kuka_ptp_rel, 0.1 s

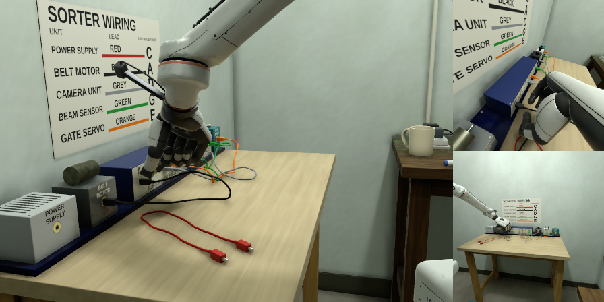R joints 32 22 103 -68 44 116, 580 -448 71, 39 -14 -91, -34 -94 -1, 11, tips 24 44 154, 25 90 157, 9 62 105, -14 58 93, -31 56 85. Torso joints 382. Base. Camera 512 452 303, -9 -97 -20, -99 10 -3

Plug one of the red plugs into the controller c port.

PTP_REL {A1 0.96, A2 -2.03, A3 1.86, A4 3.88, A5 -3.77, A6 -7.31}
GRIP(10.7)
